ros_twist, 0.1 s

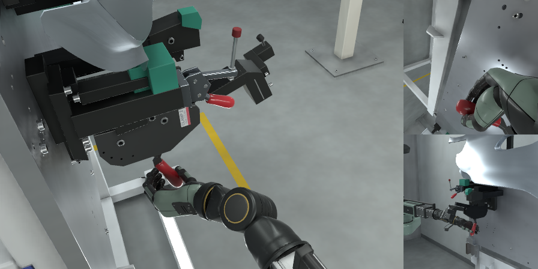R 697 -427 1081, 64 -75 -16, 70 65 -30, 25, tips 15 25 124, 21 66 125, 4 65 125, -13 63 122. Camera 347 37 1701, 37 -65 -67, -90 -42 -9

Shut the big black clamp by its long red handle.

twist: {linear: {x: -0.028, y: -0.031, z: 0.011}, angular: {x: -0.22, y: 0.22, z: 0.00}}
gripper: {position: 0.007}
thumb: {thumb_x: 0.000, thumb_y: 0.000, thumb_z: 0.000}
index: {index_x: 0.000, index_y: 0.000, index_z: 0.000}
middle: {middle_x: 0.000, middle_y: 0.000, middle_z: 0.000}
ring: {ring_x: 0.000, ring_y: 0.000, ring_z: 0.000}
